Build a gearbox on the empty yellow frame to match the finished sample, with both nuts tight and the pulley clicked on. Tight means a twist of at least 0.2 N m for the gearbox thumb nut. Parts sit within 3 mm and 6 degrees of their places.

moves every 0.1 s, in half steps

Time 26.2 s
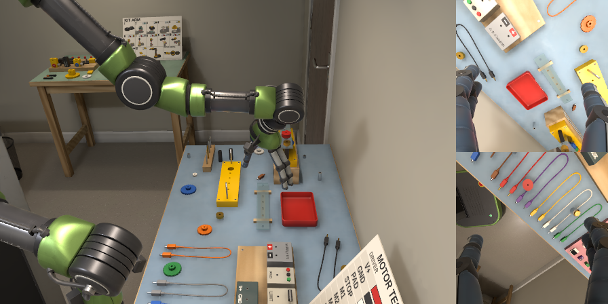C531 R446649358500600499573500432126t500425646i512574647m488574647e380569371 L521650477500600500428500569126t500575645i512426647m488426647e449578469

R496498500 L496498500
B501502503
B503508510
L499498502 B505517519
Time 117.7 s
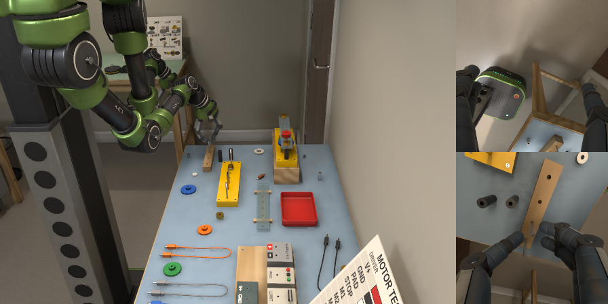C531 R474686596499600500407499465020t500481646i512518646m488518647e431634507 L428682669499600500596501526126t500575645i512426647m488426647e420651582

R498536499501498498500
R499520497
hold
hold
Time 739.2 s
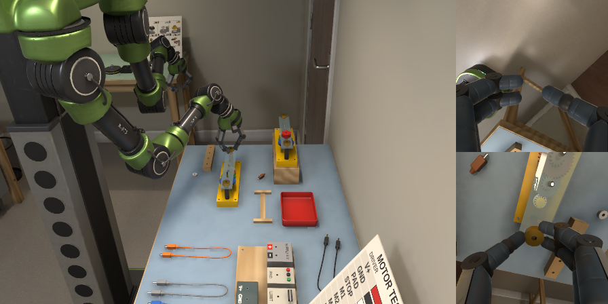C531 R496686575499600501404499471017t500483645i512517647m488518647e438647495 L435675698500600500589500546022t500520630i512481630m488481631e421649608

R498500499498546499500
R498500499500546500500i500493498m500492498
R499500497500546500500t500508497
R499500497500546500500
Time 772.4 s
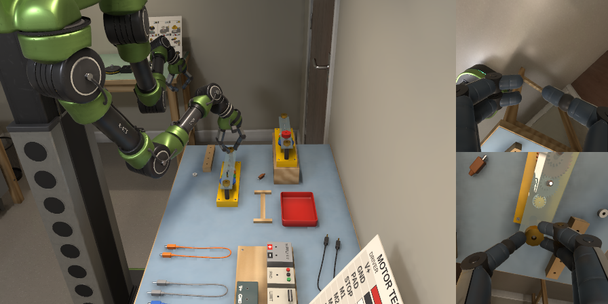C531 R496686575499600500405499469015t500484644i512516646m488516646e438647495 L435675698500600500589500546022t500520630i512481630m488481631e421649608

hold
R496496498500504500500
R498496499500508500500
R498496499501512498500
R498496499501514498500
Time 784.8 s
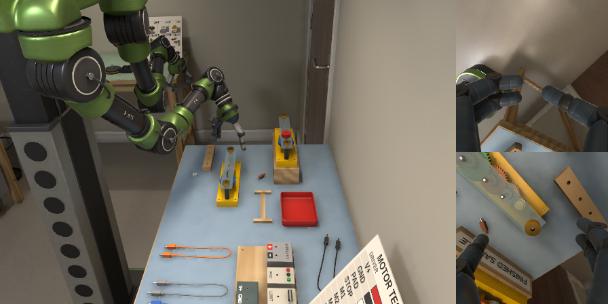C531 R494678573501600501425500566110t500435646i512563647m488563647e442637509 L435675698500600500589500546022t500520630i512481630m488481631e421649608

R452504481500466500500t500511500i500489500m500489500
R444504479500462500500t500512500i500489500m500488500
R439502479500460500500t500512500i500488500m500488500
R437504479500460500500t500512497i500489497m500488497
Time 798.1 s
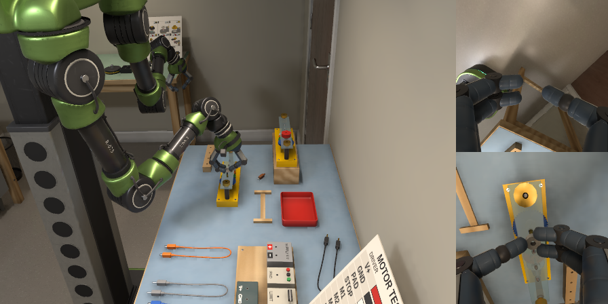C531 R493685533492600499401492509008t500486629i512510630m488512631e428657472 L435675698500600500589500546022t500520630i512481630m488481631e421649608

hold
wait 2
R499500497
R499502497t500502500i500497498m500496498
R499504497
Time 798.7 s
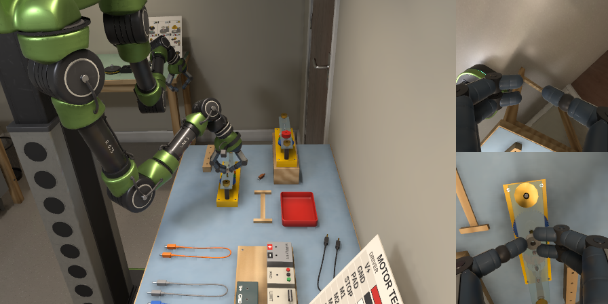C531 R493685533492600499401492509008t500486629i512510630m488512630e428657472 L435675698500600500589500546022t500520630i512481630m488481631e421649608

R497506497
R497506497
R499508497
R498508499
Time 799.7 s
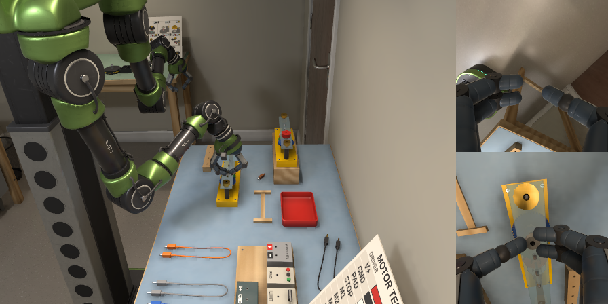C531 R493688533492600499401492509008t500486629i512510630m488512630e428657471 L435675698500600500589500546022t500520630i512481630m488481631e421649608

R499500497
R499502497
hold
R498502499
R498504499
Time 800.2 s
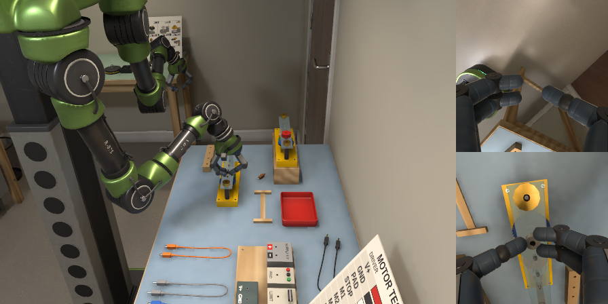C531 R493688533492600499401492509008t500486629i512510630m488512630e428657471 L435675698500600500589500546022t500520630i512481630m488481631e421649608

hold
R498504499
R498504499
R499504497
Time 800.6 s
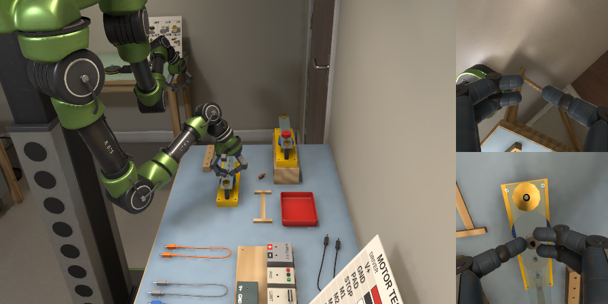C531 R493689533492600499401492509008t500486629i512510630m488512630e428657471 L435675698500600500589500546022t500520630i512481630m488481631e421649608

R497504497
hold
hold
hold
Ri500498499m500497499
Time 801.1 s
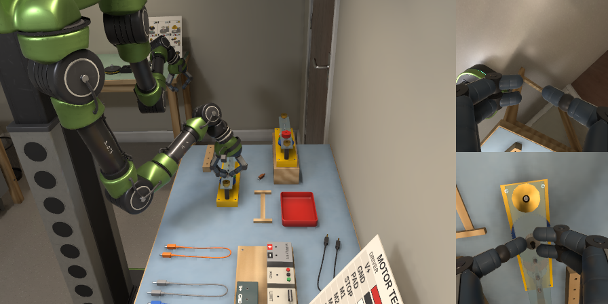C531 R493690533492600499401492509008t500486629i512510630m488512630e427657470 L435675698500600500589500546022t500520630i512481630m488481631e421649608

Rt500501500i500499500m500499500
Rt500499500i500501500m500501500
Rt500497500i500502500m500502500
Rt500496500i500504500m500504500
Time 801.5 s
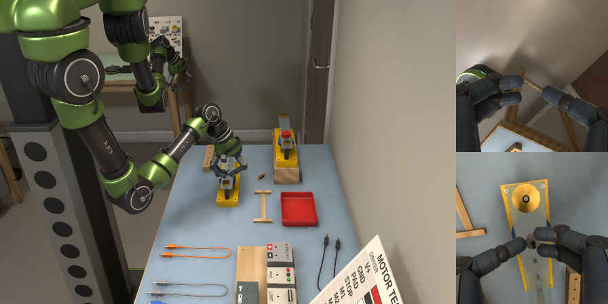C531 R493690533492600499401492509010t500484630i512511631m488513631e427658470 L435675698500600500589500546022t500520630i512481630m488481631e421649608

Rt500495500i500505500m500505500
Rt500494500i500510500m500508500
hold
hold
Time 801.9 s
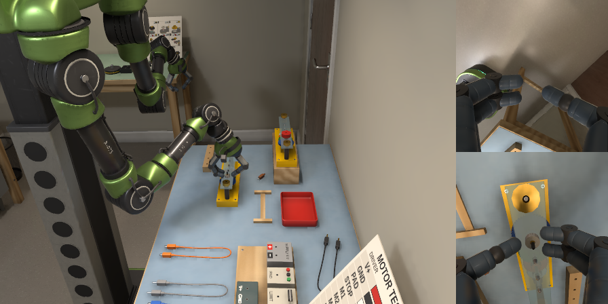C531 R493690533492600499401492509024t500478630i512519631m488520631e427658470 L435675698500600500589500546022t500520630i512481630m488481631e421649608

hold
hold
hold
R498492499
R498484499
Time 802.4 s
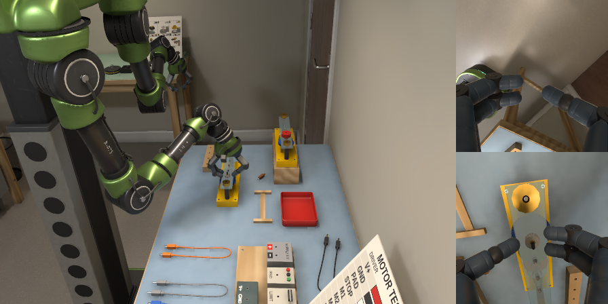C531 R493689533492600499401492509027t500477630i512522631m488522631e427657470 L435675698500600500589500546022t500520630i512481630m488481631e421649608

R498470499
R498460499
R498450499
R499448493501502498500
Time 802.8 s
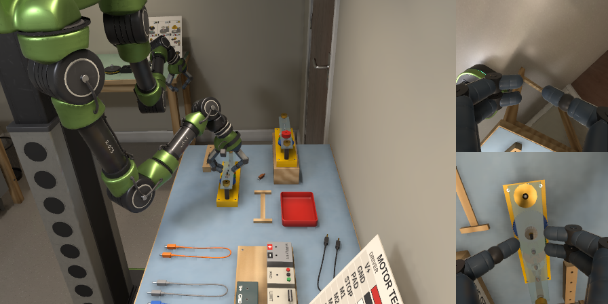C531 R493683533492600500401492509027t500477630i512522631m488522631e429657472 L435675698500600500589500546022t500520630i512481630m488481631e421649608

R500454461501512498500
R502466426498524499500
R504480399498532499500
R502488387496536498500
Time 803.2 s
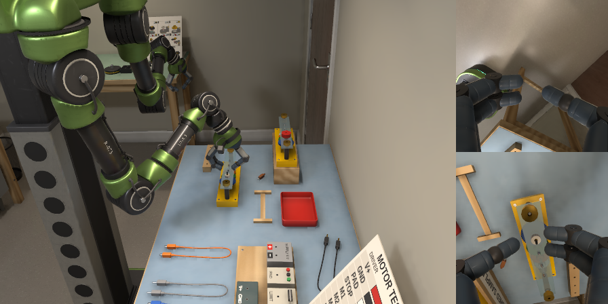C531 R494677523493600500402493520027t500477630i512522631m488522631e428658469 L435675698500600500589500546022t500520630i512481630m488481631e421649608

R498494381496540498500
R496496382496540498500
R495500384496540498500
R493504387496540498500
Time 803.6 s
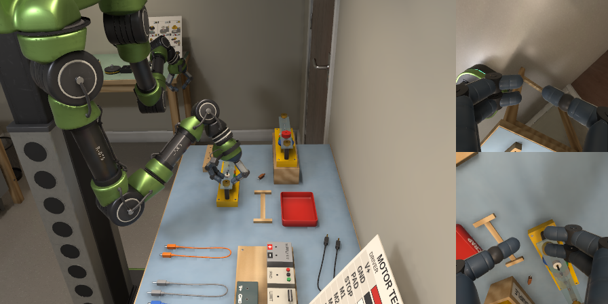C531 R493676503494600501410494543027t500477630i512522631m488522631e422659460 L435675698500600500589500546022t500520630i512481630m488481631e421649608

R491506388496542498500
R488504390496542498500
R486504389496542498500
R486504389497540497500
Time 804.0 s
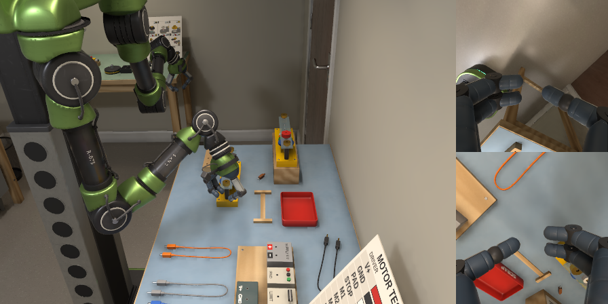C531 R492677483495600501423496564027t500477630i512522631m488522631e415660454 L435675698500600500589500546022t500520630i512481630m488481631e421649608

R483504392497540497500
R478506392496542498500
R476506391496542498500
R475508390496542498500
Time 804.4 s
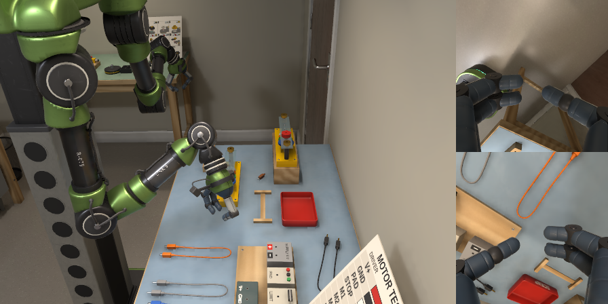C531 R489678464497600501442497581027t500477630i512522631m488522631e408660451 L435675698500600500589500546022t500520630i512481630m488481631e421649608

R473506389496540498500
R468506389496540498500
R468504389496540498500
R469502388496542498500
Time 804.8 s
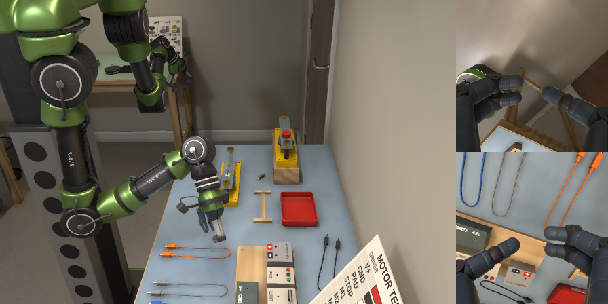C531 R484679445498600501463499593027t500477630i512522631m488522631e401659452 L435675698500600500589500546022t500520630i512481630m488481631e421649608

R469504388496542498500
R467506387498542499500
R465508386498540499500
R465508386496540498500
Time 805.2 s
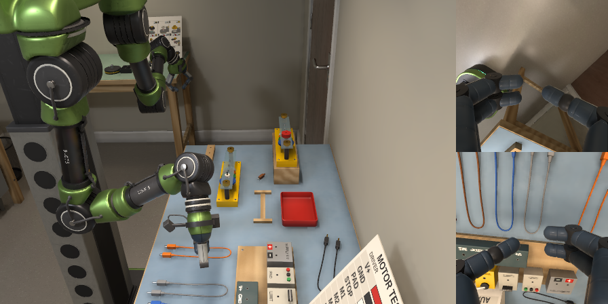C531 R478680426499600501488499599027t500477630i512522631m488522631e399659456 L435675698500600500589500546022t500520630i512481630m488481631e421649608

R465508388496540498500
R465510388496540498500
R462510389498540499500
R458510389498540499500
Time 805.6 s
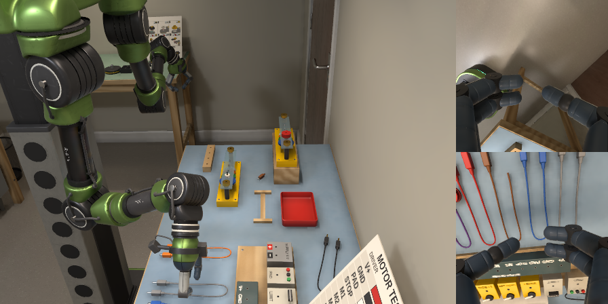C531 R472682407500600500512500599027t500477630i512522631m488522631e403659459 L435675698500600500589500546022t500520630i512481630m488481631e421649608

R455512390498540499500
R452514391498538499500
R451514393498538499500
R449516394498538499500
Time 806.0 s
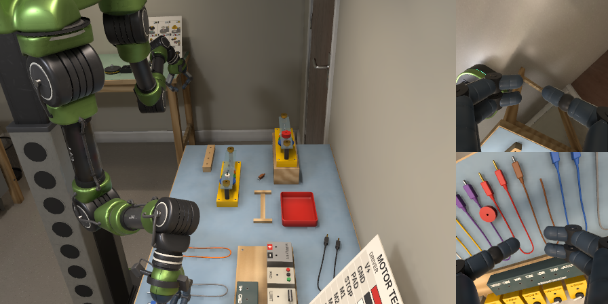C531 R465684391501600500532499595027t500477630i512522631m488522631e410660457 L435675698500600500589500546022t500520630i512481630m488481631e421649608

R450520397498538499500
R455528403497536501500
R465544425497528501500
R478556451498518499500
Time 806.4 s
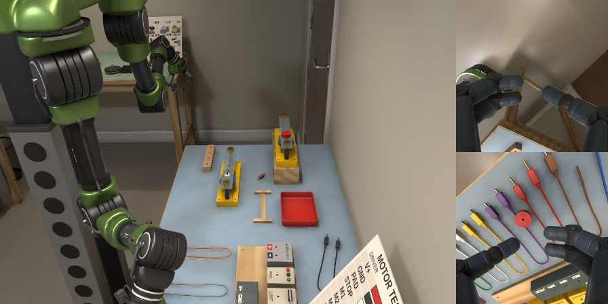C531 R456689372501600500554500584027t500477630i512522631m488522631e415660452 L435675698500600500589500546022t500520630i512481630m488481631e421649608

R487554475
R492542488
R495526496
hold
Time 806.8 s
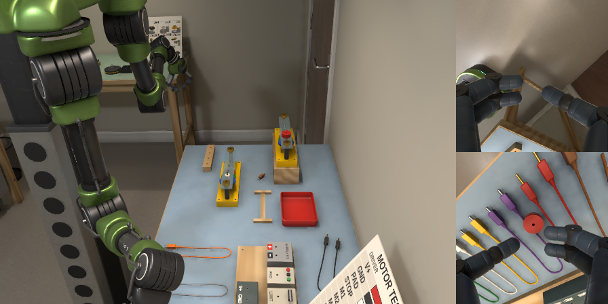C531 R454696369501600500557500582027t500477630i512522631m488522631e415660452 L435675698500600500589500546022t500520630i512481630m488481631e421649608

hold
hold
hold
Rt500493506i500506506m500506506
Rt500477515i500522515m500522515
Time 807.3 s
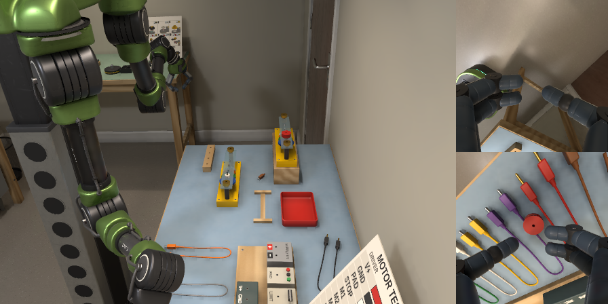C531 R454697369501600499557500582034t500473633i512525634m488525634e415660452 L435675698500600500589500546022t500520630i512481630m488481631e421649608

Rt500459516i500540516m500540516
Rt500459510i500544509m500544509
hold
Rt500486499i500516498m500515498
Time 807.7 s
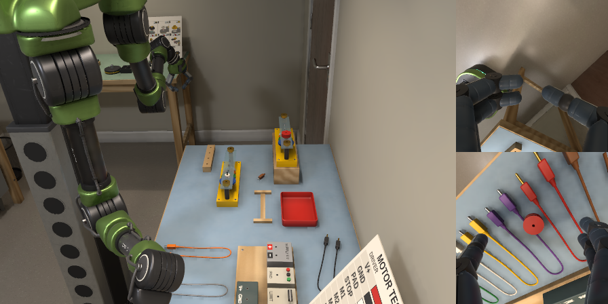C531 R454697369501600499557500582124t500430647i512571647m488571647e415660452 L435675698500600500589500546022t500520630i512481630m488481631e421649608

Rt500493499m500505499
hold
Rt500503499i500495500m500496500
R498502499t500512500i500487500m500488500
R498504499
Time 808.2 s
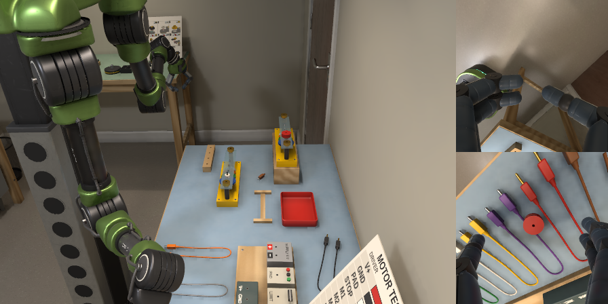C531 R454697369501600499557500582121t500430646i512568647m488568647e415660452 L435675698500600500589500546022t500520630i512481630m488481631e421649608

R498508499t500511499i500489499m500490499
R500508500t500510500i500488500m500490500
R500510500t500511500i500488500m500489500
R500508500t500511500i500487500m500488500
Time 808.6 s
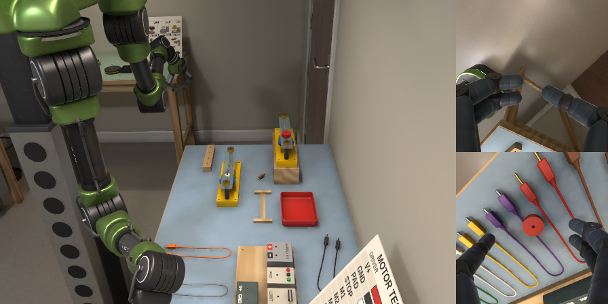C531 R454698369502600499557500582093t500444646i512553646m488555647e415660452 L435675698500600500589500546022t500520630i512481630m488481631e421649608

R499510497502500501500t500511500i500488500m500489500
R499512497t500511500i500488500m500489500
R499514497t500511500i500488500m500488500
R498514499t500511500i500488500m500488500
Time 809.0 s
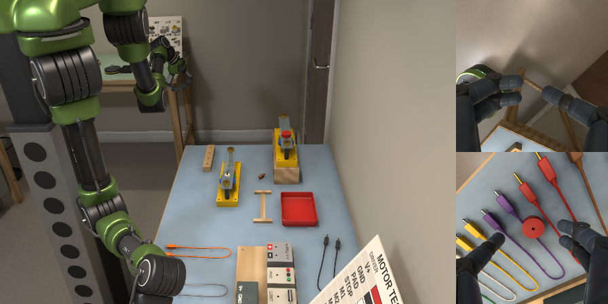C531 R454700369501600500557500582066t500457646i512538646m488541647e415660452 L435675698500600500589500546022t500520630i512481630m488481631e421649608

R498514499t500511500i500495500m500488500
R498514499t500505500i500495500m500495500
R498514499t500505500i500497500m500495500
R498514499t500503499m500498499
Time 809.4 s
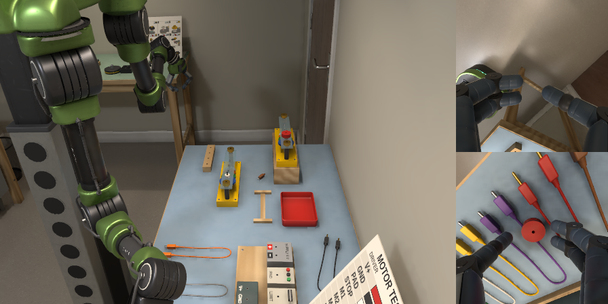C531 R454703369501600500557500582048t500466646i512531647m488532647e415660453 L435675698500600500589500546022t500520630i512481630m488481631e421649608

R500514500m500498500
R500514500t500503499i500498499m500498499
R498512499t500501500i500499500m500499500
R498508499
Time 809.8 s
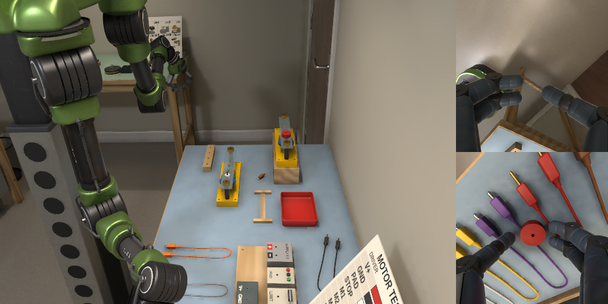C531 R454705369501600500557500582043t500470645i512529646m488529646e414660453 L435675698500600500589500546022t500520630i512481630m488481631e421649608

hold
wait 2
R498502499
R498504499
hold
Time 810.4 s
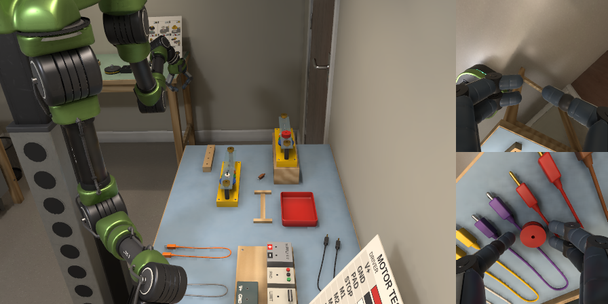C531 R454706369501600500557500582043t500469645i512529646m488529646e414660453 L435675698500600500589500546022t500520630i512481630m488481631e421649608

R499504497
hold
R501502498
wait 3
Ri500501500
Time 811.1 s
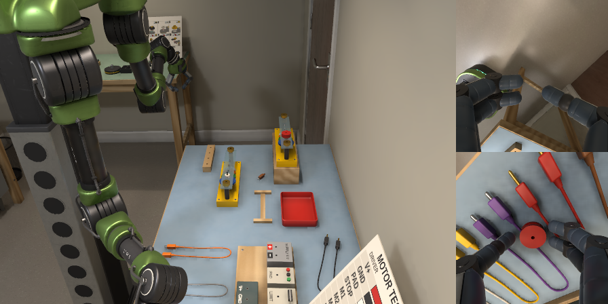C531 R454706369501600500557499582043t500469645i512529646m488529646e414660453 L435675698500600500589500546022t500520630i512481630m488481631e421649608

hold
R498502499
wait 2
Rt500504500i500496500m500495500
hold
Rt500504500
Rt500504500i500496500m500495500
Rt500504500i500496500m500496500
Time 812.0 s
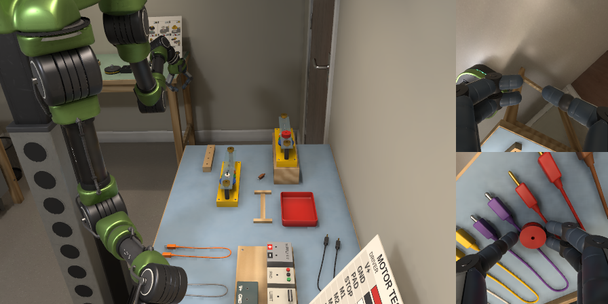C531 R454706369501600500557500582034t500474645i512526646m488524646e414660453 L435675698500600500589500546022t500520630i512481630m488481631e421649608

Rt500504500i500496500m500496500
Rt500504500i500496500m500496500
Rt500499500i500496500m500500501
Rt500499500i500496500
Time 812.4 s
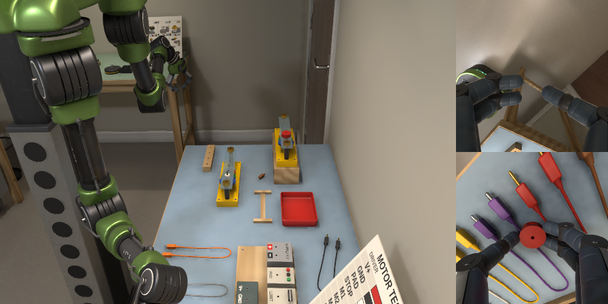C531 R454706369501600500557500582029t500476645i512522646m488522647e414660453 L435675698500600500589500546022t500520630i512481630m488481631e421649608

Rt500502500i500499500m500499500
Rt500506499i500499500m500497499
Rt500510497i500497499m500494498
Rt500510497i500495498m500493498
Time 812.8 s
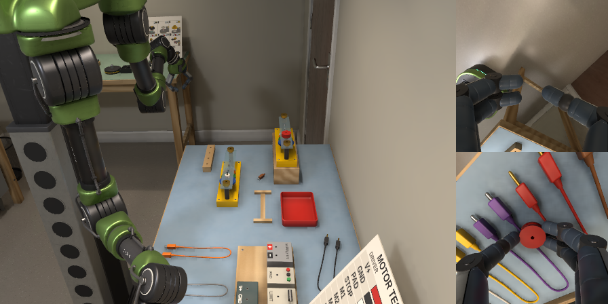C531 R454706369501600500557500582027t500477645i512521647m488521647e414660453 L435675698500600500589500546022t500520630i512481630m488481631e421649608

Ri500494498m500493498
hold
Ri500494498m500493498
hold
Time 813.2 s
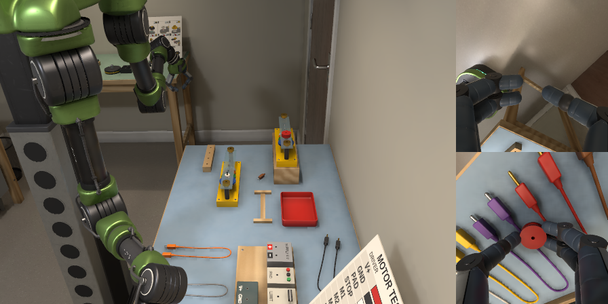C531 R454706370501600500557499582026t500478645i512521646m488521646e414660453 L435675698500600500589500546022t500520630i512481630m488481631e421649608

hold
R499498497
R496494498
R496488498
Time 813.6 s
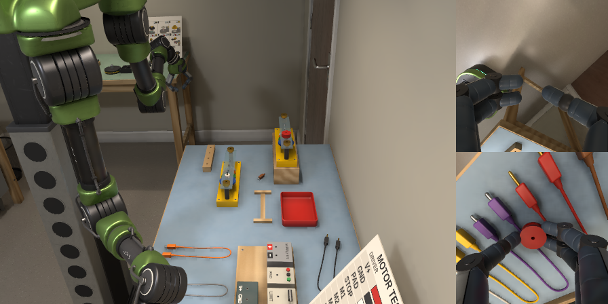C531 R454706369501600500557499582025t500478645i512521646m488521646e414660453 L435675698500600500589500546022t500520630i512481630m488481631e421649608

R498484499
R498482499
R498480499
R498478499
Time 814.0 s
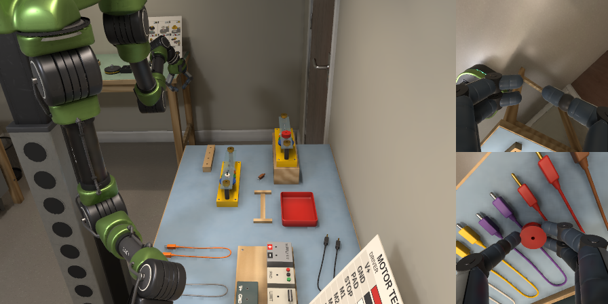C531 R454703370501600500557500582025t500478645i512520646m488521646e414660453 L435675698500600500589500546022t500520630i512481630m488481631e421649608

R498476499
R501478498
R501482498
R499488497
